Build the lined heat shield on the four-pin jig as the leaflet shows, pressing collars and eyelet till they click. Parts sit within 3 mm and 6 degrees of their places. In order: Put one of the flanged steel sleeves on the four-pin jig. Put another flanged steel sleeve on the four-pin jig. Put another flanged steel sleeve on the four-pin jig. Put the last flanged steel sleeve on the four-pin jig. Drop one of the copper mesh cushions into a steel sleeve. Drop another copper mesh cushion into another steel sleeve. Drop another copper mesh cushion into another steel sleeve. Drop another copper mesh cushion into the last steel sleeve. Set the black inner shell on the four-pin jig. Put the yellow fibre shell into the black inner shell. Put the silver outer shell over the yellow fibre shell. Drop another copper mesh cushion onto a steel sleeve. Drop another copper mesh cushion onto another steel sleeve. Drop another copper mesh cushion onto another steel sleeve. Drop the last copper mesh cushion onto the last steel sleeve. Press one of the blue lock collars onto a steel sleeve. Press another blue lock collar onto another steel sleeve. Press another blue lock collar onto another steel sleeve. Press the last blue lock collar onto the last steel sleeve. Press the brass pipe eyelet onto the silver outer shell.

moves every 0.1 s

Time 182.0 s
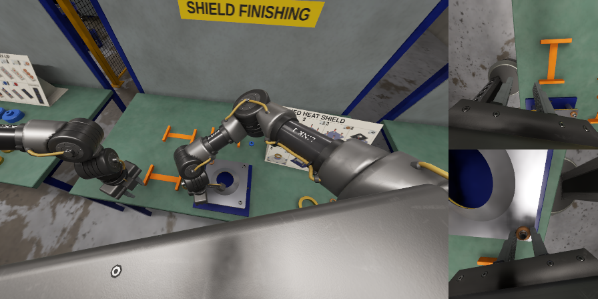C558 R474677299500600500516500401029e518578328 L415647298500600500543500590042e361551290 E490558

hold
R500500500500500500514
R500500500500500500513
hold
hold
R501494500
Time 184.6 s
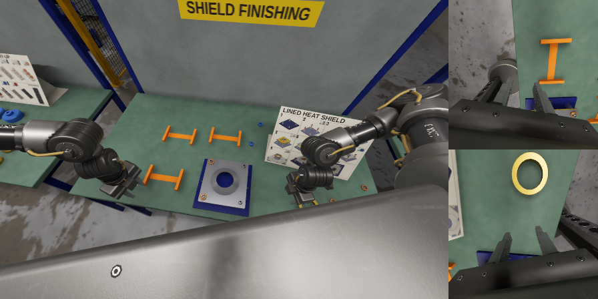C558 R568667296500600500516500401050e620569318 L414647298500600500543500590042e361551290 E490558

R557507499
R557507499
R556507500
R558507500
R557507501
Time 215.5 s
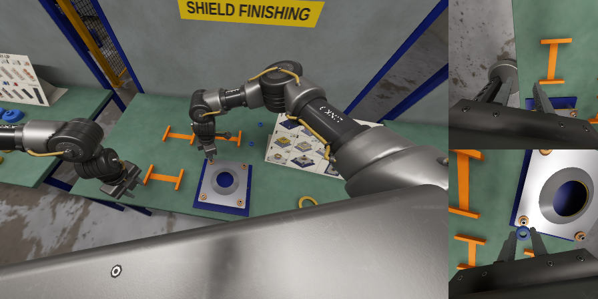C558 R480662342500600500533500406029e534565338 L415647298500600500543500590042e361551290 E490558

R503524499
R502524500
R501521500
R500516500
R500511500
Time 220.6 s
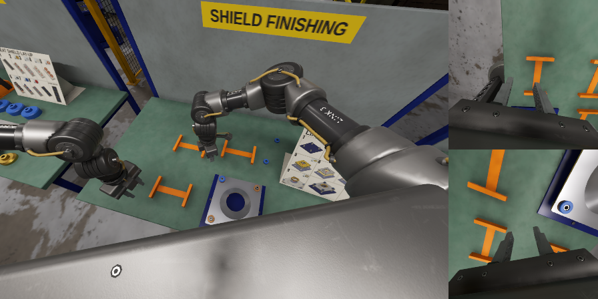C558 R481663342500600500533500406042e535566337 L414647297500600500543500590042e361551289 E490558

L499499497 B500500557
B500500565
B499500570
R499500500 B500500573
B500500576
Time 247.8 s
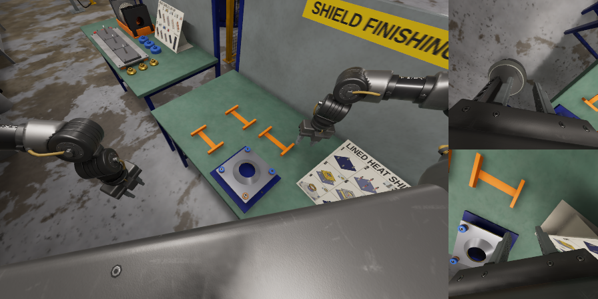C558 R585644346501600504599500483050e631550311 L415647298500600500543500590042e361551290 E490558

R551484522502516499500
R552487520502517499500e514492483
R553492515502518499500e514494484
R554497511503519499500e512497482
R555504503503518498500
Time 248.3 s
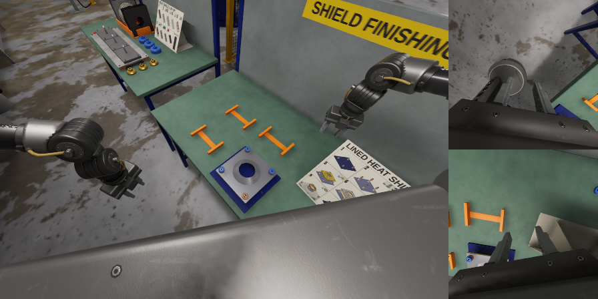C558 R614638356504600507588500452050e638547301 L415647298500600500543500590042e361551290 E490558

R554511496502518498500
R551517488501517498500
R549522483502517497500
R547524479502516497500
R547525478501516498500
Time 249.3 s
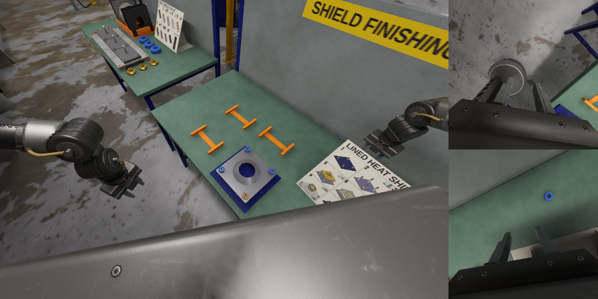C558 R661658340515599507548499412050e647555285 L415647298500600500543500590042e361551290 E490558

R545525479502516498500
R545525479502515497500
R543523480502515498500
R534518483501512498500
R524513488501509499500
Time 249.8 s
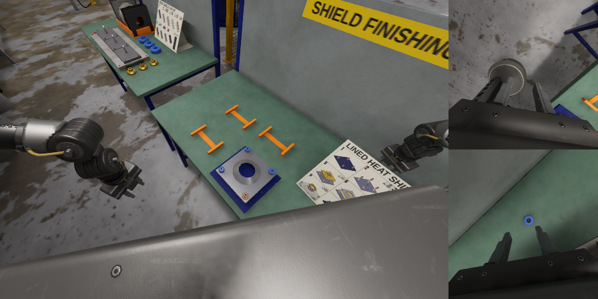C558 R684671329519598504522500402050e645562286 L415647298500600500543500590042e361551290 E490558

R512507494
R504502498500502499500
hold
hold
R500500500
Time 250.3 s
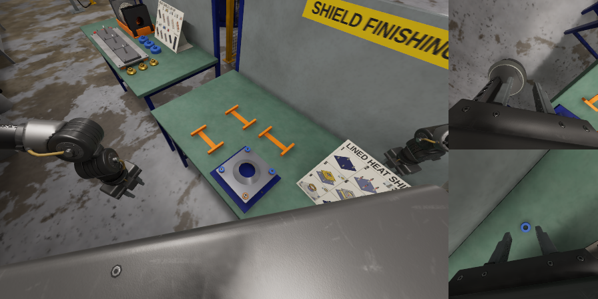C558 R689673327521598503516500401050e644564287 L415647298500600500543500590042e361551290 E490558

hold
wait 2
R499510499
R499521498
R499530498
R500531498
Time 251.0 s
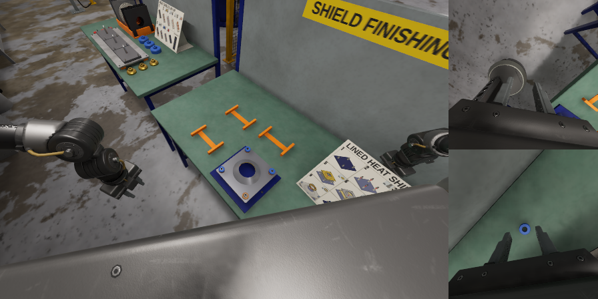C558 R689679326521598503516500401050e642570290 L415647298500600500543500590042e361551291 E490558

R500528499
R500522499
R500513500
R499506500
R500502500
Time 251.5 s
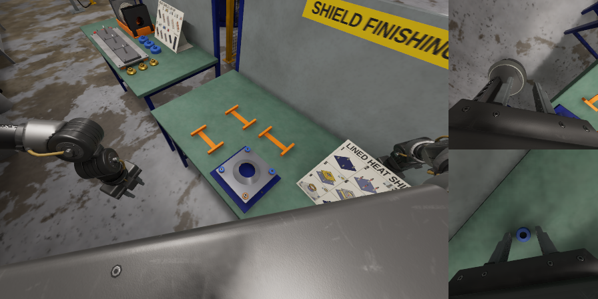C558 R689690326521598503516500401050e637580292 L415647298500600500543500590042e361551290 E490558

hold
hold
R500500500500500500460
R500500500500500500460
R500499500500500500460
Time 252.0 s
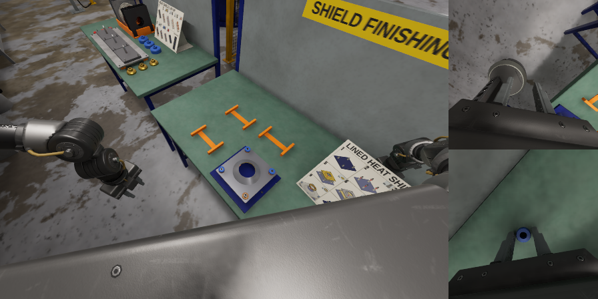C558 R689691326521598503516500401030e636581292 L415647298500600500543500590042e361551290 E490558

R500499500500500500464
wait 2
R500498500
R500489500
R498477501e513471496
R490465507
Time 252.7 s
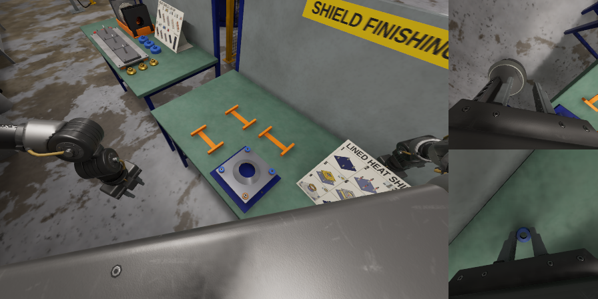C558 R689688326521598503516500401028e639575291 L415647298500600500543500590042e361551290 E490558

R480459513500499501500
R468463522
R460471528500499500500
R456476532499499500500
R456477532499498500500
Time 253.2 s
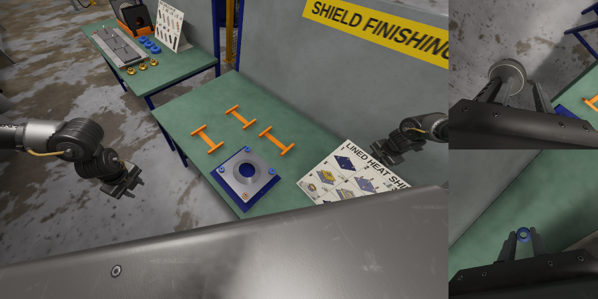C558 R673669337521598504517500402028e643561291 L415647298500600500543500590042e361551291 E490558

R456478532
R456477532
R456477531500499500500e488490522
R456477531
R456477531500499500500
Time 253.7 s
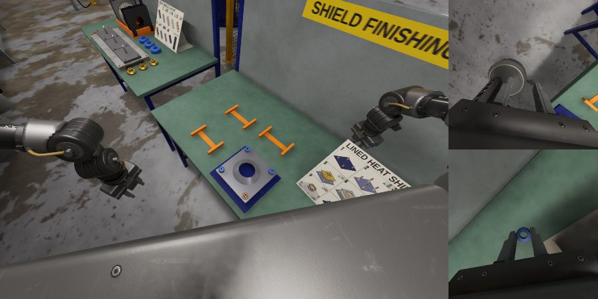C558 R651658354521598504519500402028e639556300 L415647298500600500543500590042e361551291 E490558

R455477532500499501500
R456478530500498500500
R454479526
R450483515499498500500
R446488502499497500500
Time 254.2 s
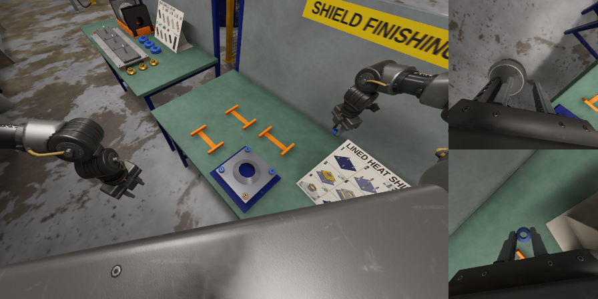C558 R627647367520598505522500402028e629553312 L415647298500600500543500590042e361551290 E490558

R446494488500497500500e492495509
R447499479500497501500e495496505
R450504471500498501500e493496507
R452506467e492497508
R453507466499499500500e488497512
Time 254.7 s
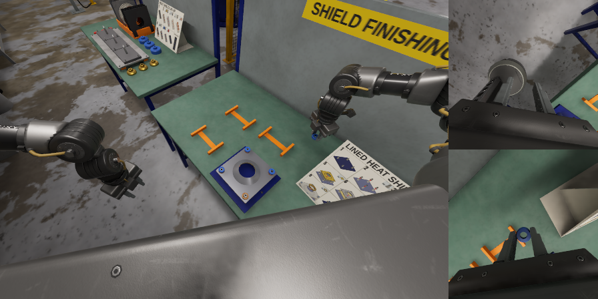C558 R601647357520598506526501403028e625551316 L415647298500600500543500590042e361551291 E490558

R453507466e482496517
R453507466499499500500e478500519
R453508465499499501500e473504520
R453507465499498501500e468501523
R453507466e460501526
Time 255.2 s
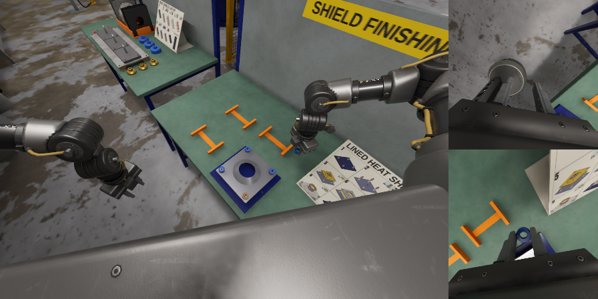C558 R577651340520598506528500404028e613551326 L415647298500600500543500590042e361551290 E490558

R453507466e454505526
R452507465500499500500e446503528
R453506466e439504525
R454507466499499500500e435509520
R453507465499499500500e431509517
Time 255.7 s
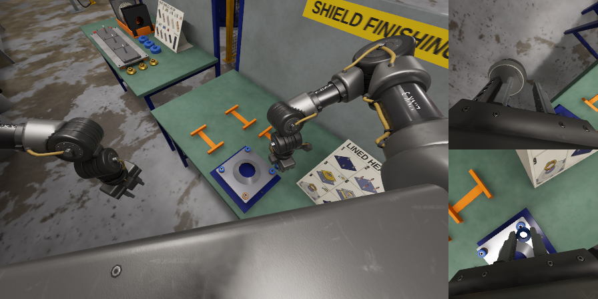C558 R556653324520598507530501405028e585553339 L415647298500600500543500590042e361551290 E490558

R453507466e424506512
R453507466500499500500e424508507
R453506466e426512499
R454506466499499500500e424505492
R456506468e428502487
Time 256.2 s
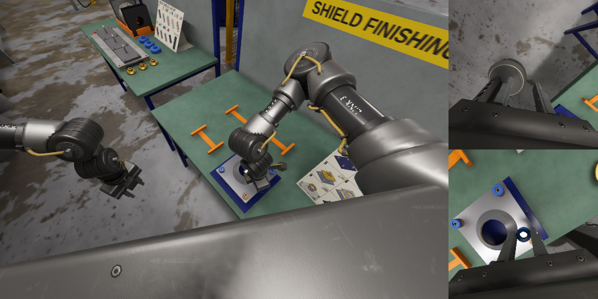C558 R529657306520598507532500405028e546557341 L415647298500600500543500590042e361551290 E490558

R465505474500499500500
R475503481500499501500
R488502490
R496501497
hold
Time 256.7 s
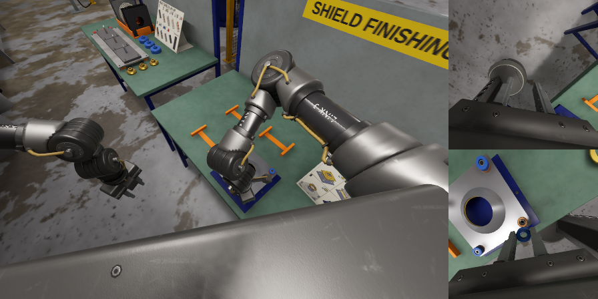C558 R518659297519598507533500406028e530559337 L415647298500600500543500590042e361551290 E490558

hold
hold
hold
hold
hold
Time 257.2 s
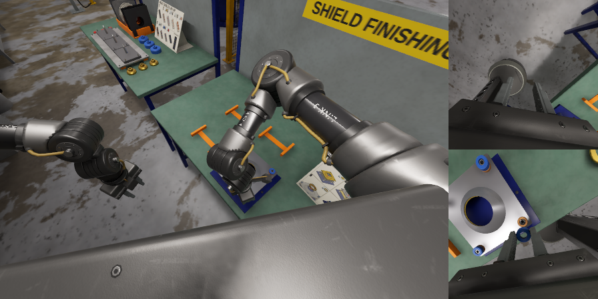C558 R518659298519598507533500406028e530559337 L415647298500600500543500590042e361551290 E490558

hold
R504509502
R507517503
R509524504
R509525504
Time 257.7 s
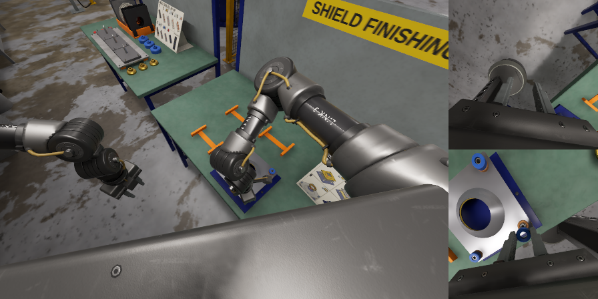C558 R520665299519598507533500406028e533564338 L415647298500600500543500590042e361551290 E490558

R506521502
R503516501
R500512500
R499511500
R500510500
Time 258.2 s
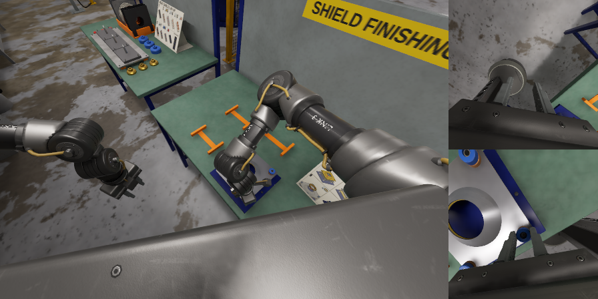C558 R521673299519598507533500406028e536572337 L415647298500600500543500590042e361551290 E490558

R500509500
hold
hold
R501500500
R501496500
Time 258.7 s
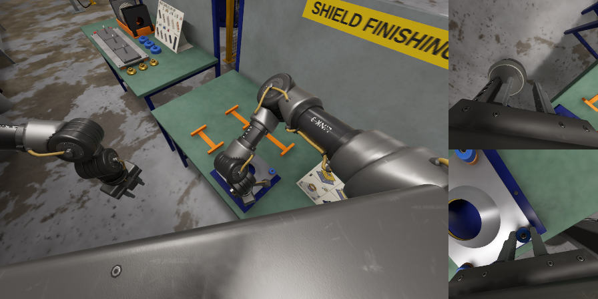C558 R521675299519598507533500406029e536573336 L415647298500600500543500590042e361551290 E490558

R501494500
R500494500
hold
hold
R500498500
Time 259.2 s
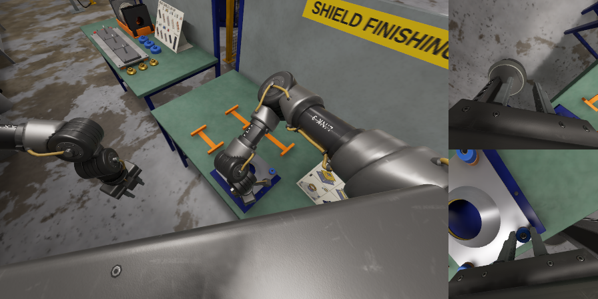C558 R521673299519598507533500406029e536572337 L415647298500600500543500590042e361551290 E490558

hold
hold
hold
R500502499
R500505500
R500504500
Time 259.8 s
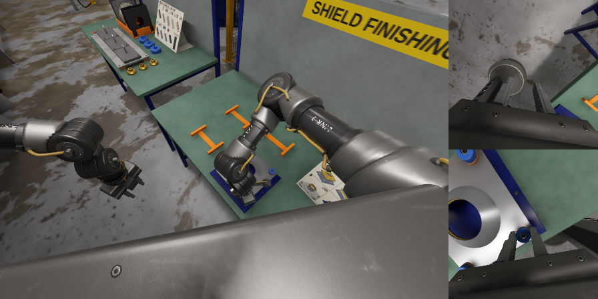C558 R521674299519598507533500406029e536573336 L415647298500600500543500590042e361551290 E490558

R501501500500500500514
R501500500500500500513
hold
hold
R500498499
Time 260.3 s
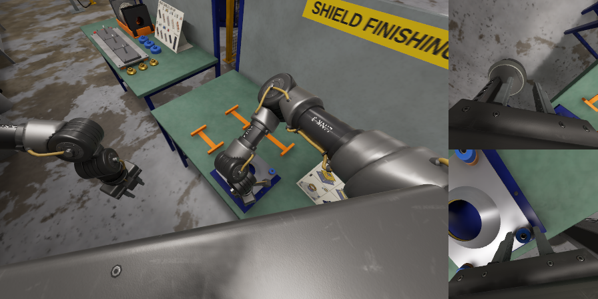C558 R521675299519598507533500406042e536573336 L415647298500600500543500590042e361551290 E490558

R500490499
R501480499500500500486e495482503
R507471495500500501500e499474507
R516468489499500503500
R529480481498500505500
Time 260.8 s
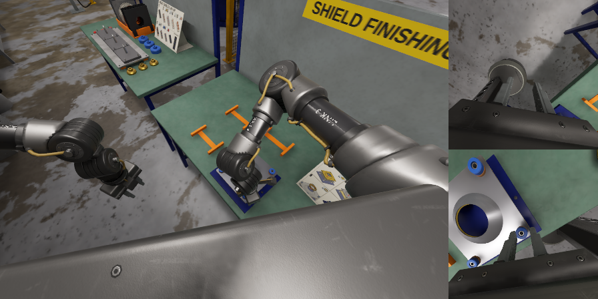C558 R524664297517598506533500406028e537564338 L415647298500600500543500590042e361551290 E490558

R538497476497500507500
R542513473497500507500
R540521473497500506500
R538524472497500506500
R537523472498500506500e578547481
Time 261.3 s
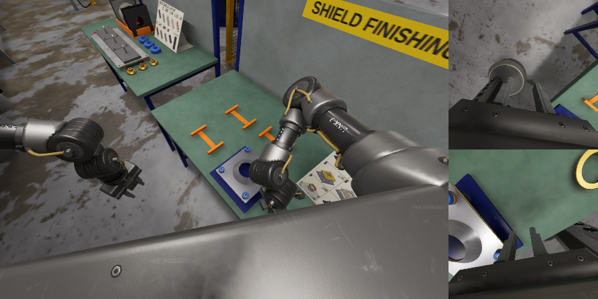C558 R543669284506600502533500406028e559579338 L415647298500600500543500590042e361551290 E490558

R537520471498500506500e593542470
R537516469498500506500
R535511470498500506500
R531506471498500506500
R528502472499500505500
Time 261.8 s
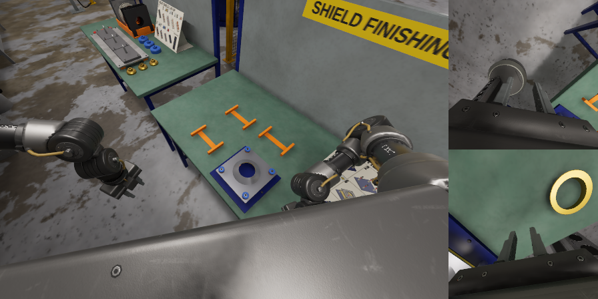C558 R561677268496600497533499406028e611593313 L415647298500600500543500590042e361551290 E490558

R528497470499500505500
R529494469499500506500
R530491469499500506500
R531490470499500506500
R524491477500500506500
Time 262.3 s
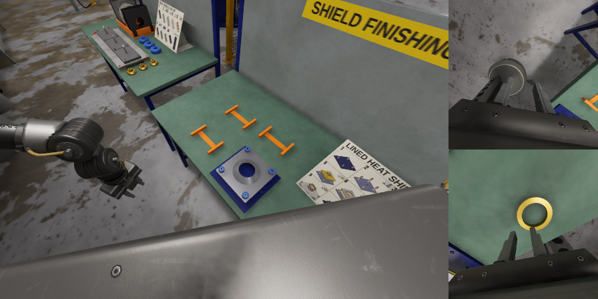C558 R576674252489599494533498406028e646579272 L415647298500600500543500590042e361551291 E490558

R517494485501500505500
R508497493
R502498497500500502500
R500499499
hold
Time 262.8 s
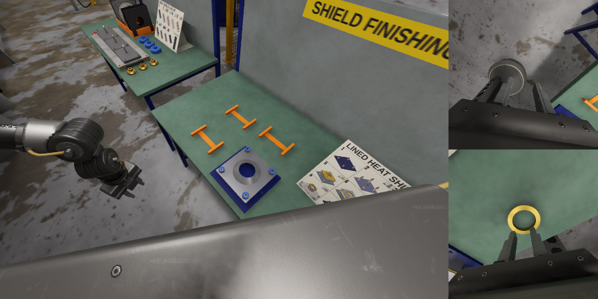C558 R581673247484599494533500406028e650571265 L415647298500600500543500590042e361551290 E490558

hold
hold
hold
hold
R498507499
R497515498
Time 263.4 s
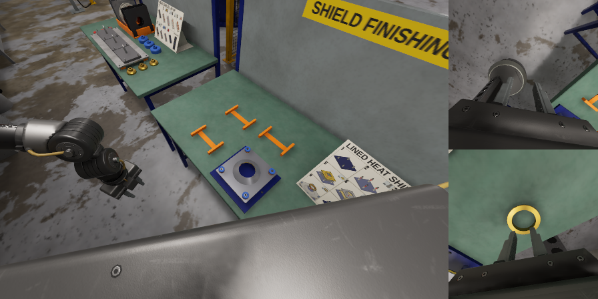C558 R581674247484599494533500406028e650572265 L415647298500600500543500590042e361551290 E490558

R497523498
R497527498
R497527498
R497523498
R498519499
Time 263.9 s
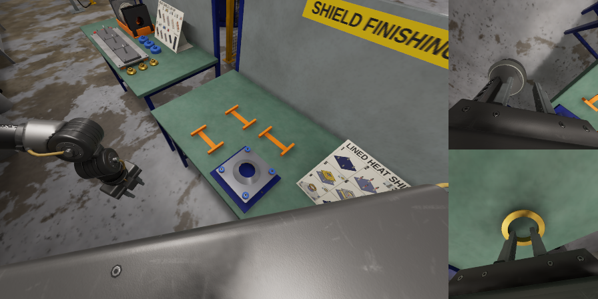C558 R579687246484598494533500406028e646582266 L415647298500600500543500590042e361551290 E490558

R498515499
R499509499
R500504500500500500524
hold
hold
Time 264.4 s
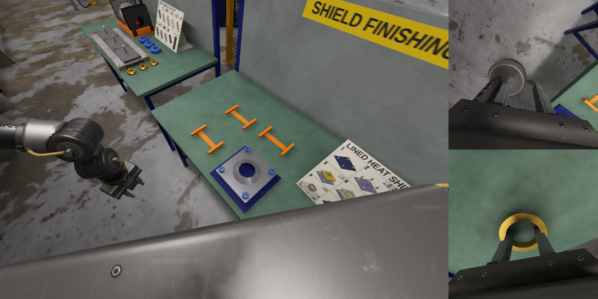C558 R579690246484599494533500406044e645586266 L415647298500600500543500590042e361551290 E490558

hold
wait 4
R500497500
R500489500
R499478501
R495468511
